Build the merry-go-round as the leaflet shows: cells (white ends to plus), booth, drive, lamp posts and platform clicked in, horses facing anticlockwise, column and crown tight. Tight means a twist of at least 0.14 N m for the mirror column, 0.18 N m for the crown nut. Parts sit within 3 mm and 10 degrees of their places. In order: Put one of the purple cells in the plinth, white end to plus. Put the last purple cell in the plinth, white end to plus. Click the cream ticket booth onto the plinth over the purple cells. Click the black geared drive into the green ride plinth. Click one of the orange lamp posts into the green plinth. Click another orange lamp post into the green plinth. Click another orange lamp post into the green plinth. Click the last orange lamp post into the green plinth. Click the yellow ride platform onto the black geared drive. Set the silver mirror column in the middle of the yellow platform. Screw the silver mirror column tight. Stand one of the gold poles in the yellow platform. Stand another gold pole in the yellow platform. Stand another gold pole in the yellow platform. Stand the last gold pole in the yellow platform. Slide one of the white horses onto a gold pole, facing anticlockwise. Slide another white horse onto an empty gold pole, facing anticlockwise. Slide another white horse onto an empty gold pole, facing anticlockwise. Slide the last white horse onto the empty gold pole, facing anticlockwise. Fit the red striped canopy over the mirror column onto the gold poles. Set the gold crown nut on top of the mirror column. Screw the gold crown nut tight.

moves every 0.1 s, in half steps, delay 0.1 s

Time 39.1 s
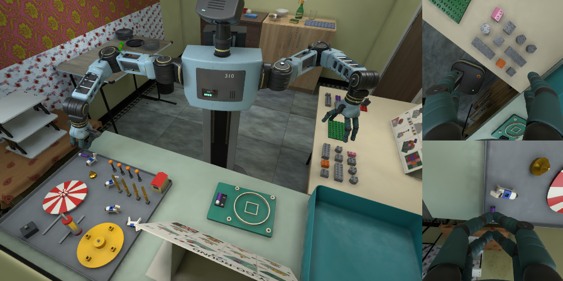C544 R356678425472596508472500404000t519495631i519506631m481505631r481494631e387611494 L632654424499600499529500404112t519566631i519434631m481434631r481566631e622605500

R434530525e496502494
R465530511e495502492
R484528503e495500492
R494520498e498500494
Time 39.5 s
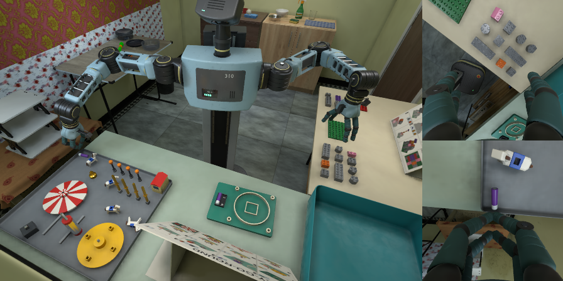C544 R345683429470595509472500404000t519495631i519506631m481505631r481494631e387612493 L632654424499600499529500404112t519566631i519434631m481434631r481566631e622606500

R500512498e498500496
Re500500498
hold
hold
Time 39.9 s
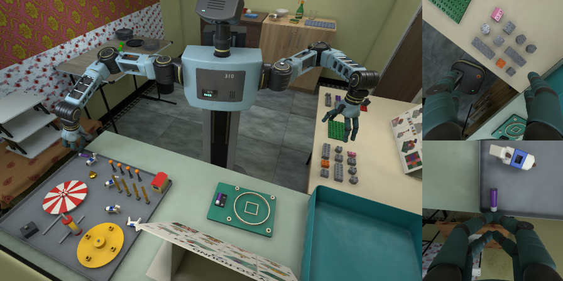C544 R344685429470595509473500404000t519495631i519506631m481505631r481494631e387612492 L632654424499600499529500404112t519566631i519434631m481434631r481566631e622606500

hold
hold
R502500498
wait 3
R504516496
R506532494500500502500
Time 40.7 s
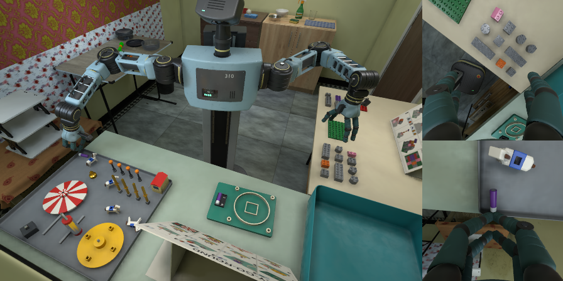C544 R344685428470595509472500404000t519495631i519506631m481505631r481494631e387612492 L632654424499600499529500404112t519566631i519434631m481434631r481566631e622606500

R505538492
R504534494
R500522498
hold
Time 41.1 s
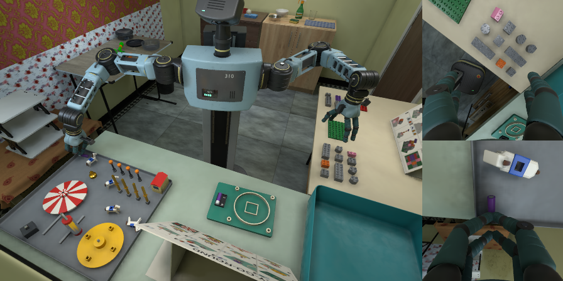C544 R345691427469595509472500404000t519495631i519506631m481505631r481494631e386612489 L632654424499600499529500404112t519566631i519434631m481434631r481566631e622606500

hold
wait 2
R502500500
R500504500
R502506500
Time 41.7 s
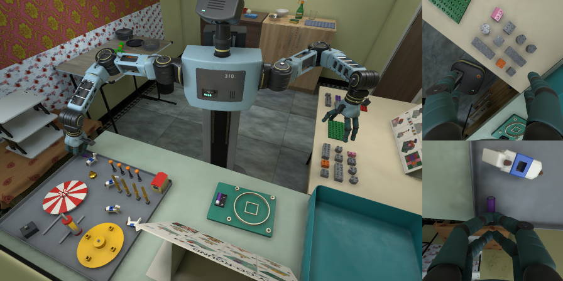C544 R345692427469595509472500404000t519495631i519506631m481505631r481494631e386612489 L632654424499600499529500404112t519566631i519434631m481434631r481566631e622606500

R500500500
hold
hold
hold
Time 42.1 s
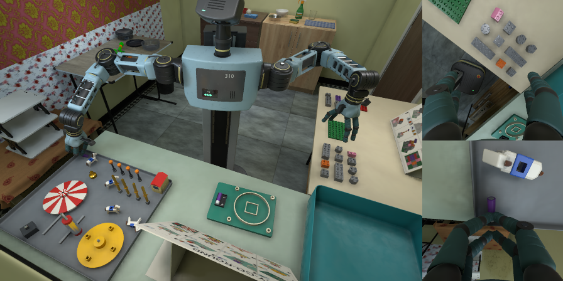C544 R345692427469595509472500404000t518495631i519506631m481505631r481494631e386612489 L632654424499600499529500404112t519566631i519434631m481434631r481566631e622606500

hold
hold
R502500496
R503498492
R505498486
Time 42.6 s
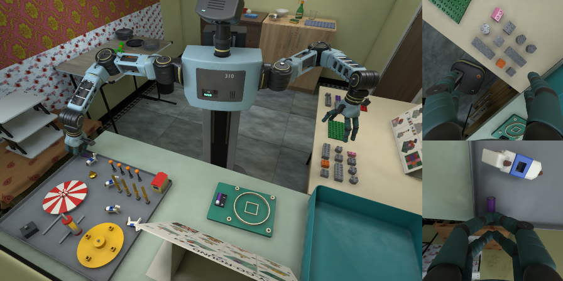C544 R345692427469595509473500404000t519495631i519506631m481505631r481494631e386612489 L632654424499600499529500404112t519566631i519434631m481434631r481566631e622606500

R505500482
R507500479
R506500477
R506500477
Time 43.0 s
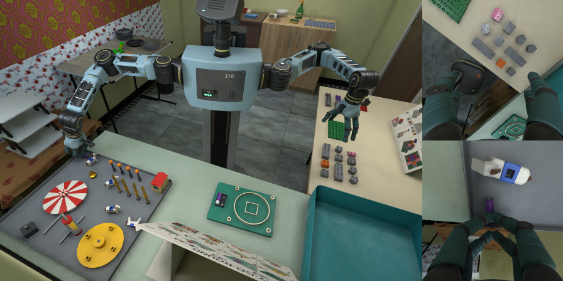C544 R346692424469595509472500404000t518495631i519506631m481505631r481494631e385612487 L632654424499600499529500404112t519566631i519434631m481434631r481566631e622606500

R507500479
R505500484
R505500488
R501498492
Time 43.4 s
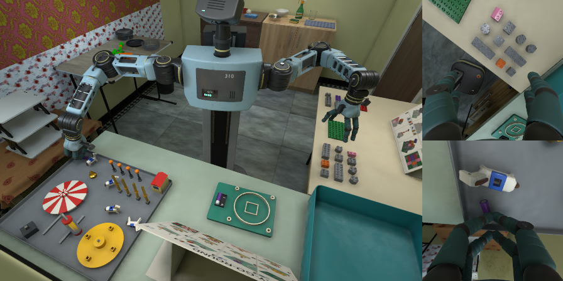C544 R347692421469595509473500404000t519495631i519506631m481505631r481494631e385612484 L632654424499600499529500404112t519566631i519434631m481434631r481566631e622606500

R502498496
hold
hold
R502494500500498496500i500482491m500485492
R502490500499494490500t500505497i500489494m500491495r500508495
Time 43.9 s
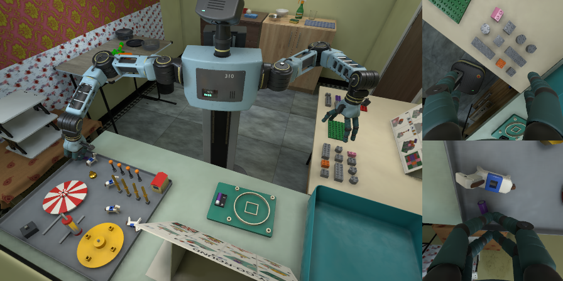C544 R347692420469595509472500404000t519495631i519506631m481505631r481494631e384613483 L632654424499600499529500404112t519566631i519434631m481434631r481566631e622606500

R506488502501488480500t500494500i500503498m500504499r500496499
R508488505502482470500t500487500i500512499m500513500r500488500
R509490507501478462500t500487501i500513500m500513501r500487501
R509492507501478460500r500490501
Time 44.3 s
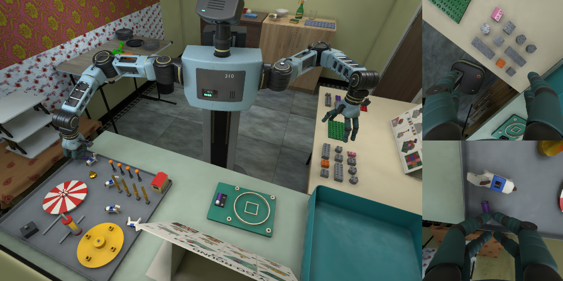C544 R348690420479598508479504402008t519487631i519511630m481511630r481488630e384612484 L632654424499600499529500404112t519566631i519434631m481434631r481566631e622606500

R506494506500482466500
R506496504500486474500t500499500
Rm500501500
R502500502499494492500
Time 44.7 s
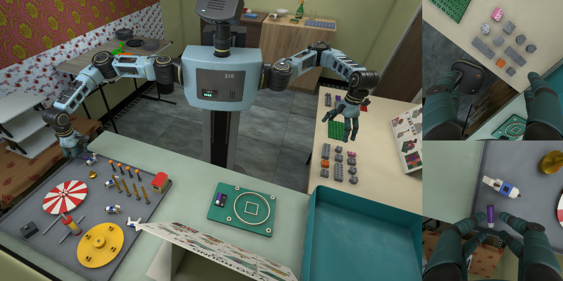C544 R349690421497600507490507401022t519481631i519519631m481518631r481481631e384613482 L632654424499600499529500404112t519566631i519434631m481434631r481566631e622606500

hold
R502500502
hold
hold
hold
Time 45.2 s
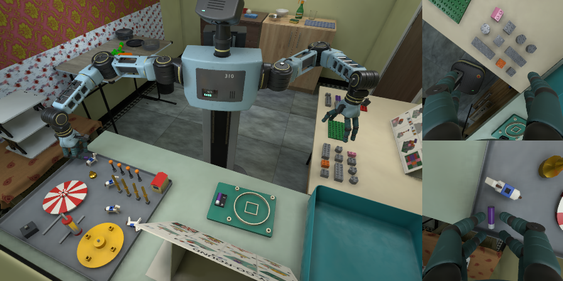C544 R350690421499600507492507401022t519481631i519519631m481519631r481481631e384613482 L632654424499600499529500404112t519566631i519434631m481434631r481566631e622606500

R502510502502502500500
R502520504
R500530504
R500534502
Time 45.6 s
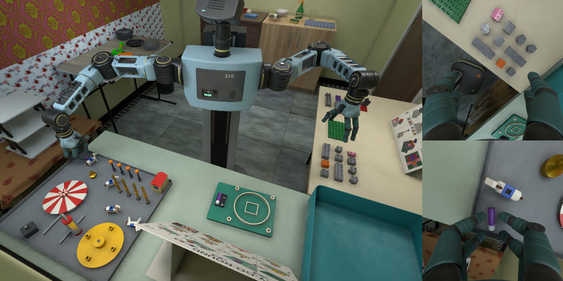C544 R350692422499600508492508401022t519481631i519519631m481519631r481481631e384613481 L632654424499600499529500404112t519566631i519434631m481434631r481566631e622606500

R500530502
R502522500
hold
R502506502
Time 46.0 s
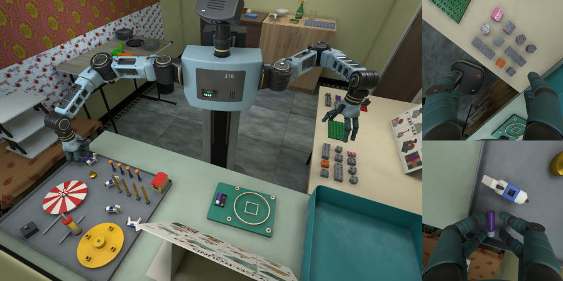C544 R350696422499600508491508401022t519481631i519519631m481519631r481481631e384613479 L632654424499600499529500404112t519566631i519434631m481434631r481566631e622606500

hold
hold
hold
Rt500505500i500495500m500495500r500505500
R500500500
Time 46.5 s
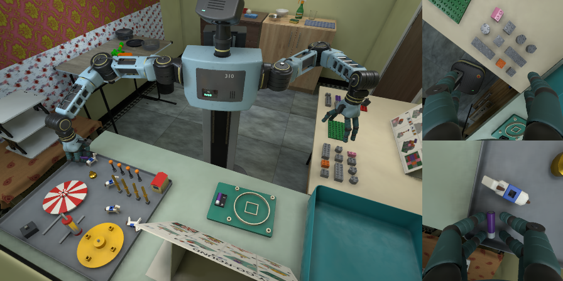C544 R350697422499600508491508401022t519481631i519519631m481519631r481481631e384613480 L632654424499600499529500404112t519566631i519434631m481434631r481566631e622606500

Rt500506500m500495500
Rt500506500i500495500m500495500r500505500
Rt500506500i500495500m500495500r500505500
Rt500500499i500501500m500499500r500502500
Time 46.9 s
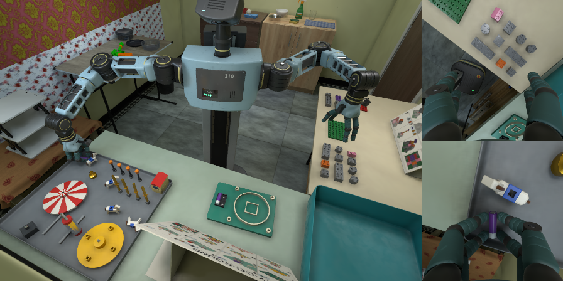C544 R350697422499600508491508401012t519487632i519515631m481514631r481486631e384613479 L632654424499600499529500404112t519566631i519434631m481434631r481566631e622606500

Rt500504498i500495498m500495498r500505498
Rt500507496i500490495m500490495r500509495
Rt500510496i500485494m500486494r500513494
hold
Rt500508497i500487495
R500496500
R500490500m500488495
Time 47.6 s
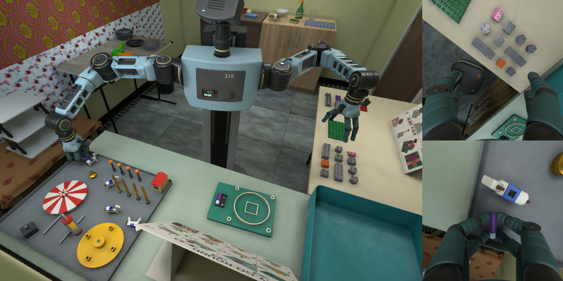C544 R350697422499600508491508401009t519489631i519513631m481512631r481488631e384613479 L632654424499600499529500404112t519566631i519434631m481434631r481566631e622606500

R500482502
R502472502
R502470502
R502472502
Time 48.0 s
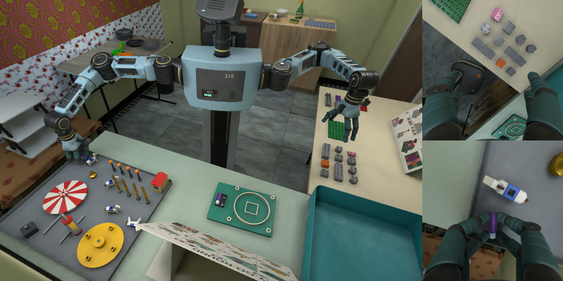C544 R350695422499600508491508401009t519489631i519513631m481512631r481488631e384613480 L632654424499600499529500404112t519566631i519434631m481434631r481566631e622606500

R502480502
hold
hold
hold
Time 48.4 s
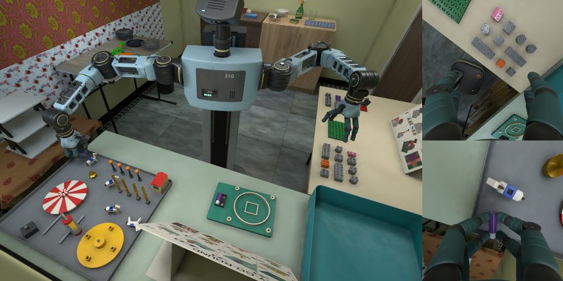C544 R350691422499600508491508401009t519489631i519513631m481512631r481488630e384613482 L632654424499600499529500404112t519566631i519434631m481434631r481566631e622606500

hold
R510476497
R524454492500498500500
R559430480500492500500
R596420467500486502500e504498524
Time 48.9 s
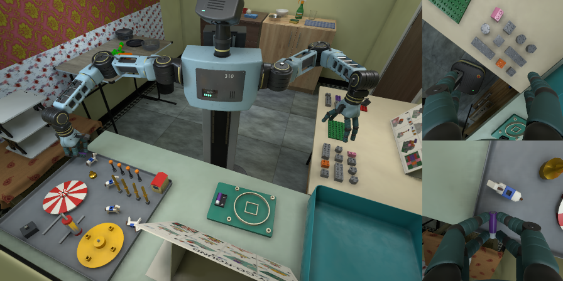C544 R351688422499600508492508401009t519489631i519513631m481512631r481488630e384612483 L632654424499600499529500404112t519566631i519434631m481434631r481566631e622606500

R629424453500478502500e503500514
R648434443500472502500e498502494
R660454438502466502500e494502472
R666470436502462502500
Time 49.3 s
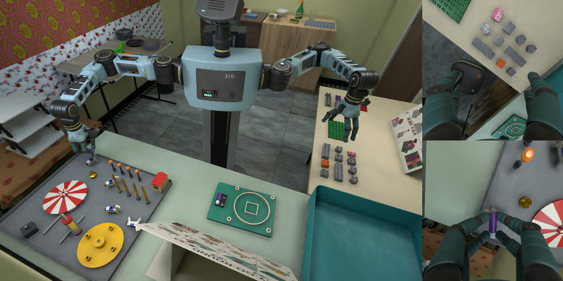C544 R369676416497600507502507400008t519489631i519513631m481512631r481488630e385612486 L632654424499600499529500404112t519566631i519434631m481434631r481566631e622606500

R670484436502460504500
R674494437502458504500
R674504439504454504500
R672508440504452502500
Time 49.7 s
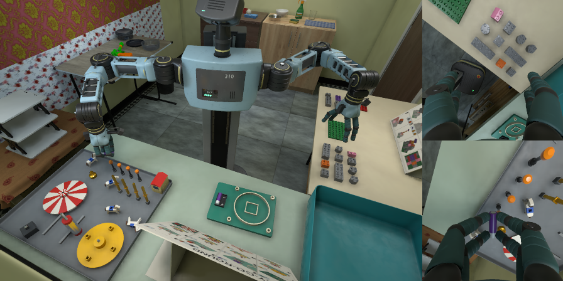C544 R395672406492599507523509403008t519489631i519513631m481512631r481488630e383612476 L632654424499600499529500404112t519566631i519434631m481434631r481566631e622606500

R672508442504450502500e510504355
R670504442504450502500e525498346
R670504442504448504500
R668504442506448504500
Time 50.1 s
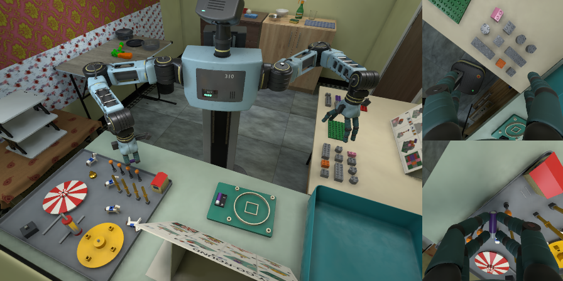C544 R422673396488599507547512413008t519489631i519513631m481512631r481488630e385613454 L632654424499600499529500404112t519566631i519434631m481434631r481566631e622606500

R666504442506448504500
R666504444506450504500
R666510444506452504500
R668514442508454503500e633506368
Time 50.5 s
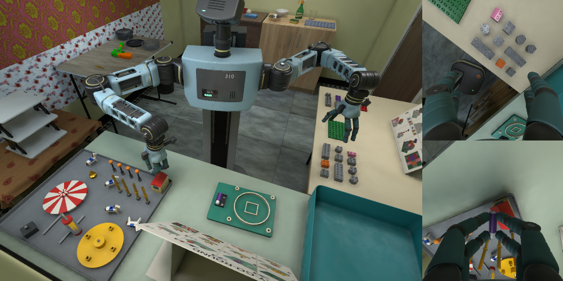C544 R449674387483598507569517430008t519489631i519513631m481512631r481488630e397614428 L632654423499600499529500404112t519566631i519434631m481434631r481566631e622606500

R668516440508456503500
R668514440506456504500
R670516442506460502500
R670520444506462502500
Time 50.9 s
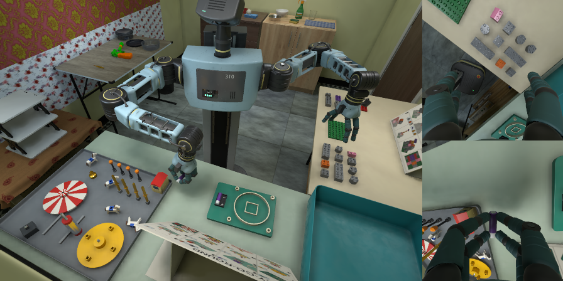C544 R475676378478597508583523450008t519489631i519513631m481512631r481488630e420615408 L632654423499600499529500404112t519566631i519434631m481434631r481566631e622606500

R668528444504468502500
R657534449504472502500e687516481
R622540461502480500500
R580540474500486498500
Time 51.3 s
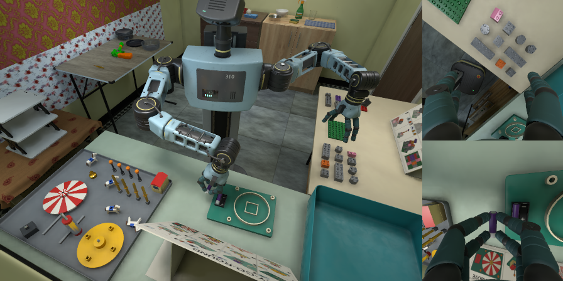C544 R505681368474596508591527469008t519489630i519513631m481512631r481488630e456619401 L633654423499600499529500404112t519566631i519434631m481434631r481566631e622606500

R541540487
R516536493496496498500
R506528498t500507498m500487495r500511496
hold
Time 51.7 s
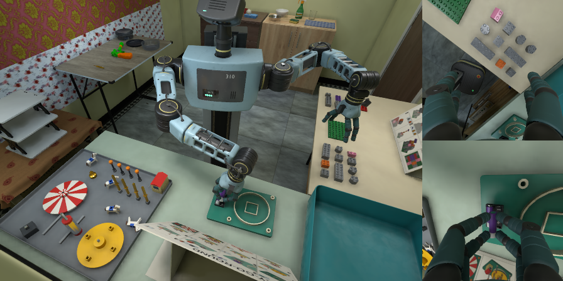C544 R513686365474596507592527473008t519489630i519513631m481512631r481488630e463621402 L632654424499600499529500404112t519566631i519434631m481434631r481566631e622606500

hold
hold
hold
hold
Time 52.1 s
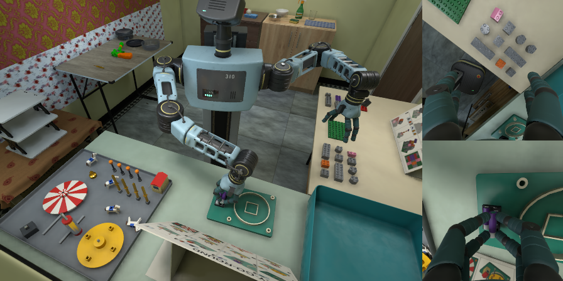C544 R513689365474596506593527473007t519489631i519513630m481511631r481488631e464622402 L632654424499600499529500404112t519566631i519434631m481434631r481566631e622606500

hold
hold
R496498504
hold
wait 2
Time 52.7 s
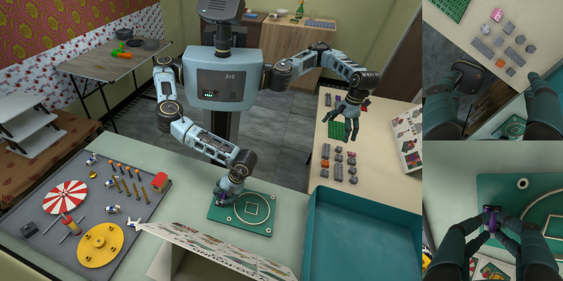C544 R513689365474596506593526473007t519489631i519513630m481511631r481488631e463622402 L632654424499600499529500404112t519566631i519434631m481434631r481566631e622606500

hold
R498500502
R498506502502500500500
R498510504
R498514504
R498514504
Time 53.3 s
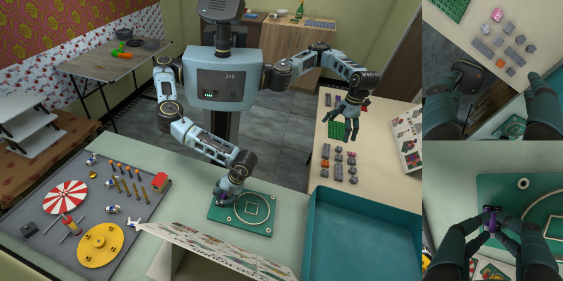C544 R513689365474596507593527473007t519489631i519513630m481511631r481488631e464623402 L632654424499600499529500404112t519566631i519434631m481434631r481566631e622606500

R498514502
R500512502
hold
R498498502t500503498i500493497m500493496r500507497
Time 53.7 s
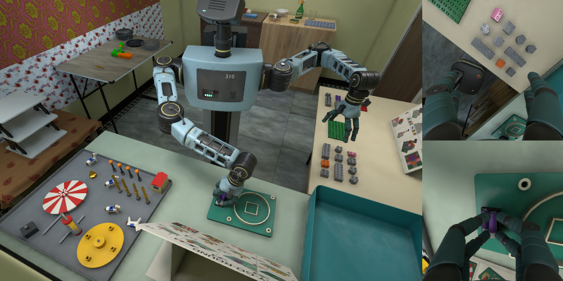C544 R513692365474596507593527473007t519489631i519512630m481511631r481488631e464624403 L632654424499600499529500404112t519566631i519434631m481434631r481566631e622606500

hold
hold
R498498502
hold
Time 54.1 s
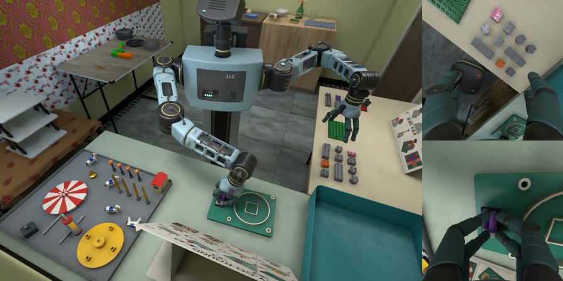C544 R513692365474596507593527473008t519488631i519512630m481512630r481488631e464624403 L632654423499600499529500404112t519566631i519434631m481434631r481566631e622606500

hold
Rt500503499i500496498m500495498r500505498
Rt500501500i500499500m500499500r500501500
Rt500499500i500501500m500501500r500499500
Rt500497500i500503500m500503500r500497500
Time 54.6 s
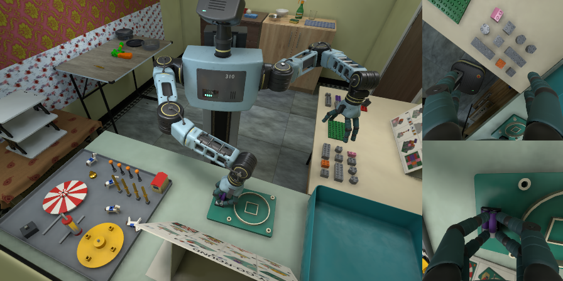C544 R513691365474596507593527473009t519488631i519513631m481512630r481487631e464624403 L632654423499600499529500404112t519566631i519434631m481434631r481566631e622606500

Ri500502500
Ri500501500m500501500
Rt500498500i500501500m500501500r500498500
R498496502m500501500
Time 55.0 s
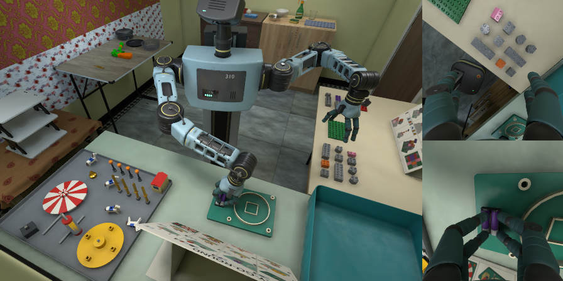C544 R513691365474596507593527473014t519485631i519515631m481514630r481485631e464624403 L632654424499600499529500404112t519566631i519434631m481434631r481566631e622606500

R498492502500500498500m500502500
R498488502495502486500m500502501
R496488504490502471500
R494488504487502461500
R492488507487500459500
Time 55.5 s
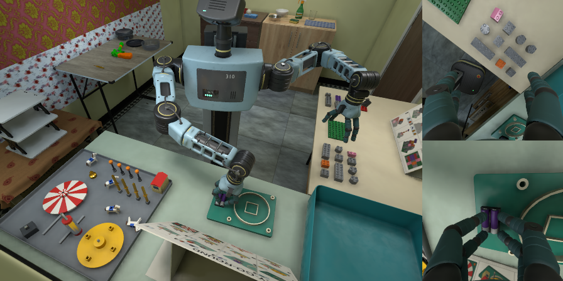C544 R513690365483598504594518472016t519484631i519516631m481517631r481484631e455623402 L633654424498600499529500404112t519566631i519434631m481434631r481566631e622606500

R494490504492500469500
R496494504495500482500
hold
R500498502
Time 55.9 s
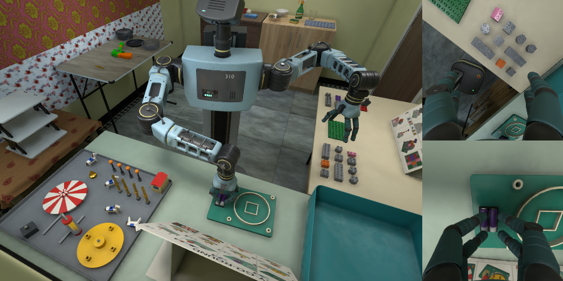C544 R512689366498600499596501472016t519484631i519516631m481517631r481484631e446624402 L632654424499600499529500404112t519566631i519434631m481434631r481566631e622606500

hold
Rm500499500r500501500
Rt500504500i500496500m500495500r500504500
hold
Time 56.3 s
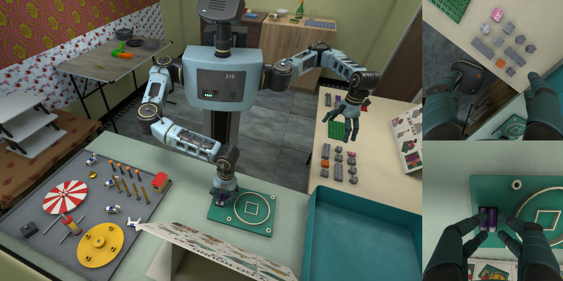C544 R513689366499600499596501472015t519485631i519515631m481516631r481485631e446624402 L632654424499600499529500404112t519566631i519434631m481434631r481566631e622606500

R498500502t500504500m500495500r500504500
Rt500504500i500496500m500495500r500504500
Rt500504500m500495500r500504500
Rt500504500i500496500m500495500r500504500
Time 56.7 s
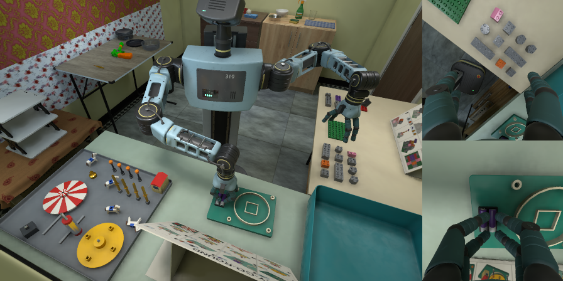C544 R513689366499600499596501472006t519489631i519511631m481510631r481489631e446624402 L632654424499600499529500404112t519566631i519434631m481434631r481566631e622606500

Rt500504500i500496500m500495500r500504500
Rt500504500m500496500r500504500
Rt500504500i500496500r500504500
R500500502t500501500i500499500m500498499r500502499
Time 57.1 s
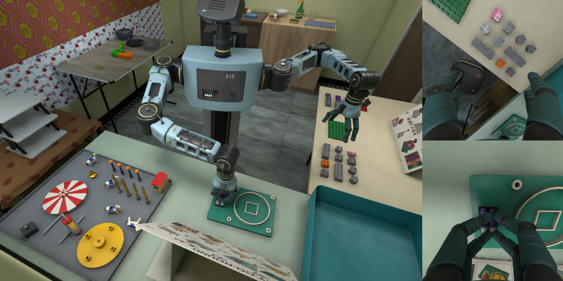C544 R513689366499600499596501472000t519494631i519508631m481506632r481492631e446624402 L632654424499600499529500404112t519566631i519434631m481434631r481566631e622606500

R500504502t500504498i500493497m500492496r500507497
R500506502t500507497i500488495m500487494r500512495
R498510502t500509496i500486494m500485493r500514494
R496510502i500487494
R496512502
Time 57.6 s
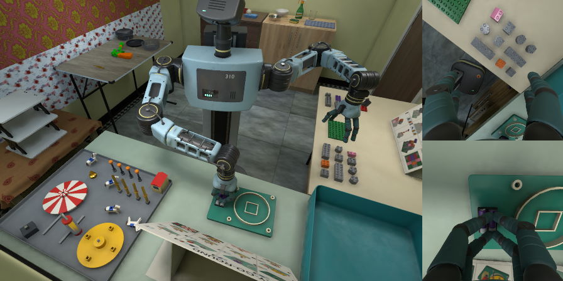C544 R513690366499600499596501472000t519495631i519506631m481505631r481494631e446625402 L632654424499600499529500404112t519566631i519434631m481434631r481566631e622606500

R496510502
R498512502
R498512502t500505498i500492497m500491496r500509496
R500516502
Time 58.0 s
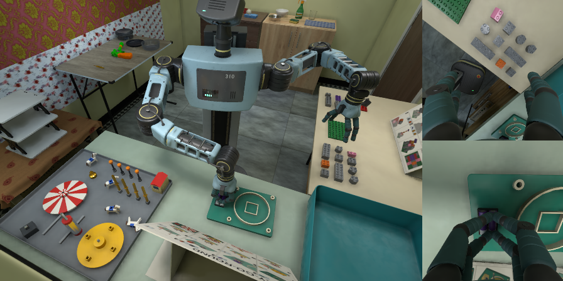C544 R512691366499600499596501472000t519495631i519506631m481505631r481494631e446626402 L632654424499600499529500404112t519566631i519434631m481434631r481566631e622606500

R500518502
R498500500
R498500502r500509496
hold
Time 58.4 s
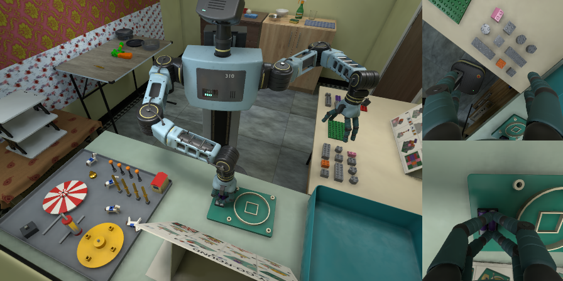C544 R513691366499600499596500472000t518495631i519507631m481505631r481493631e447626402 L632654424499600499529500404112t519566631i519434631m481434631r481566631e622606500

R498500502
hold
Ri500492496m500490496
R498498502
R498486504t500497499i500501498m500500498r500500498
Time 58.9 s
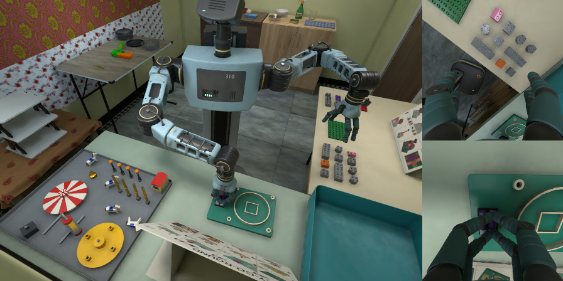C544 R513691366499600499596501472000t519495631i519506631m481505631r481493631e446626402 L632654424499600499529500404112t519566631i519434631m481434631r481566631e622606500

R494470504t500480501i500518501m500518501r500483501
R477454510t500473501i500529501m500530500r500472500
R453448515t500473500i500528501m500529500r500472500
R422450526500502500500m500520499
